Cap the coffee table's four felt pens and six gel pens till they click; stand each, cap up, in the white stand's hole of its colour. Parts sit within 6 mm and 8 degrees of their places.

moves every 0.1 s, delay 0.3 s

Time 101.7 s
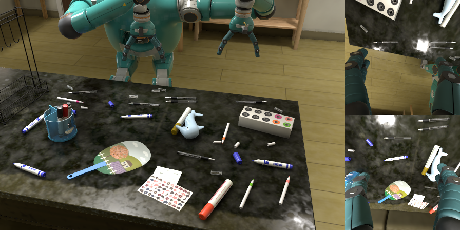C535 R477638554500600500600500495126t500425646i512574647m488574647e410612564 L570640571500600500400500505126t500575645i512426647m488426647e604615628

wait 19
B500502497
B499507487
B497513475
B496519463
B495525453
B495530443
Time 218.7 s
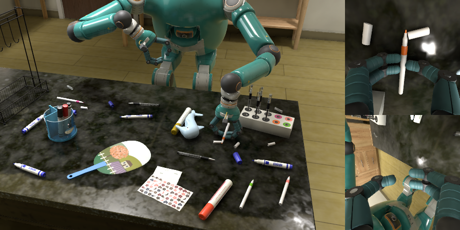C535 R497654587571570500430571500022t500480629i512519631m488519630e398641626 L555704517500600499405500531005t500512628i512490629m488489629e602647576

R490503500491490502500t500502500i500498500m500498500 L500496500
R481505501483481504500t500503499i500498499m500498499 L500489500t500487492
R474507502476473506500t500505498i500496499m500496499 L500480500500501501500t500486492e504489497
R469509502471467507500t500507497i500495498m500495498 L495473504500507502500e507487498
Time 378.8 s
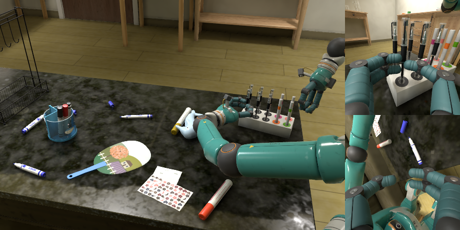C535 R611655491449571452552570549021t500481629i512519630m488519630e709632545 L578679537579501562562500421004t500512630i512491631m488491631e547657431

Lt500506500i500493500m500493500
Li500494500
Lt500502500m500497500
hold
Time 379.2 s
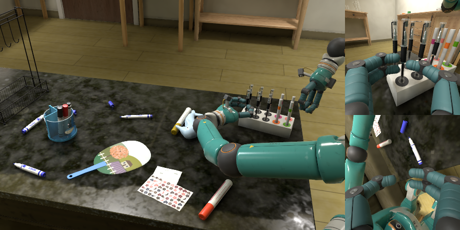C535 R611655491449571452552570549021t500481629i512519630m488519630e709632545 L578679537579501562562500421014t500517630i512486630m488486630e547657431

Lm500499500
hold
hold
hold
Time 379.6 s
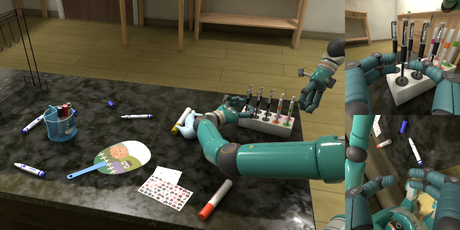C535 R611655491449571452552570549021t500481629i512519630m488519630e709632545 L578679537579501562562500421022t500520629i512481631m488482630e547657431

L498499499
L494498496
L490497492503501503500
L486495489508501509500
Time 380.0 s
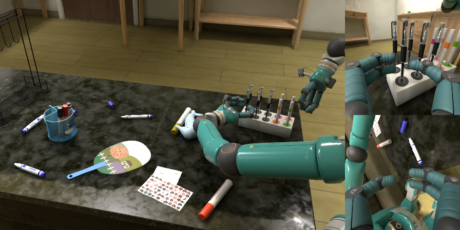C535 R611655491449571452552570549021t500481629i512519630m488519630e709632545 L578679537579501562562500421022t500520630i512481631m488481630e547657431

L485493488514501518500
L486492489522502527500
L489492491527504532500
L490491492528506534500
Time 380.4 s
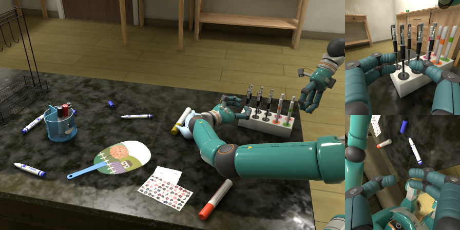C535 R611655491449571452552570549021t500481629i512519630m488519630e709632545 L572677532579505561560518422022t500520630i512481631m488481630e543655427

L491490493528507535500
L490490493529509536500
L490490493530511536500
L491490493530513536500
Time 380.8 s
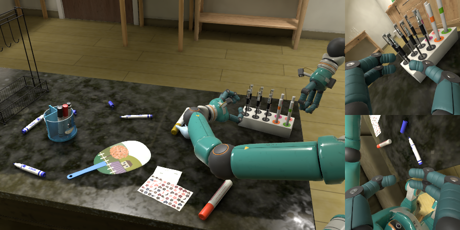C535 R611655491449571452552570549021t500481629i512519630m488519630e709632545 L568674529578519560531571437022t500520630i512481631m488481630e539650422

L491490493530515537500
L491490492529517536500
L491490492528518535500
L492490493526519533500
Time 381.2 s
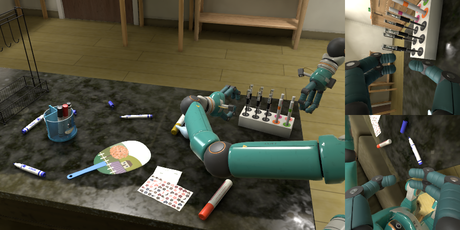C535 R611655491449571452552570549021t500481629i512519630m488519630e709632545 L563670526575534557476594476022t500520630i512481631m488481630e536645419

L492490493525521532500
L492490493525523532500
L490490493526525533500
L490490493526526533500
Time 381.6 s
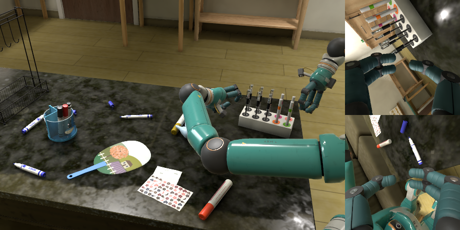C535 R611655491449571452552570549021t500481629i512519630m488519630e709632545 L560666523570548553434571524022t500520630i512481631m488481630e534641418

L490490494524527532500
L491491494522528530500
L491491494521529529500
L490491493521531529500
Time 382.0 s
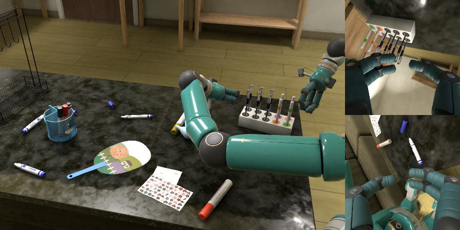C535 R611655491449571452552570549021t500481629i512519630m488519630e709632545 L555662519563561548430517569022t500520630i512481631m488481630e533636418

L490490493520533529500
L490491493519535528500
L491491494519536527500
L491491494518538527500
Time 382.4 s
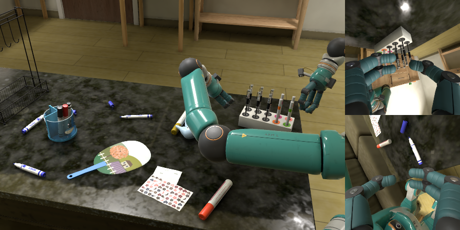C535 R611655491449571452552570549021t500481629i512519630m488519630e709632545 L551658516555572542471469591022t500520630i512481631m488481630e532632420

L491491493516537525500
L493492494513533522500
L494493495510527517500
L496495496506520512500
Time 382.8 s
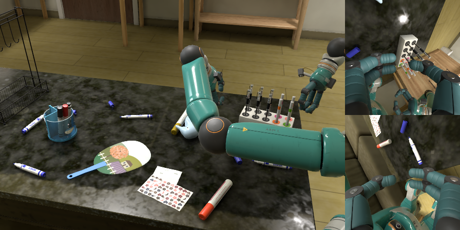C535 R611655491449571452552570549021t500481629i512519630m488519630e709632545 L546655513546582535537447576022t500520630i512481631m488481630e533627422

L497497498504513507500
L499499499
L500500500500501501500
L500500500
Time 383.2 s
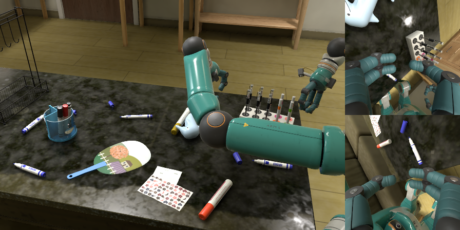C535 R611655491449571452552570549021t500481629i512519630m488519630e709632545 L544653512540586531567450554022t500520630i512481631m488481630e533625423

hold
hold
hold
hold
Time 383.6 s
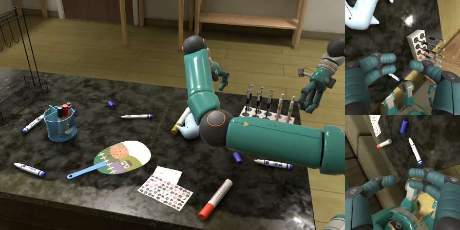C535 R611655491449571452552570549021t500481629i512519630m488519630e709632545 L544653512539587530568450553022t500520630i512481631m488481630e533624424

hold
hold
hold
hold
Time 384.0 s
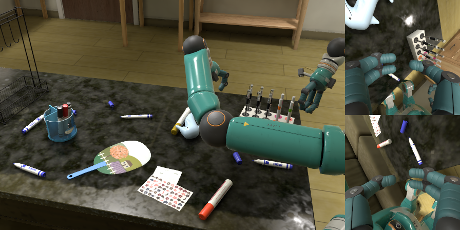C535 R611655491449571452552570549021t500481629i512519630m488519630e709632545 L544653512539587530568450553022t500520630i512481631m488481630e533624424

hold
hold
hold
hold
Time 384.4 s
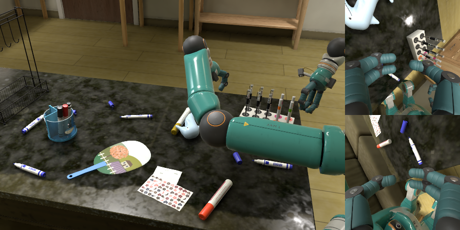C535 R611655491449571452552570549021t500481629i512519630m488519630e709632545 L544653512539587530568450553022t500520630i512481631m488481630e533624424

done
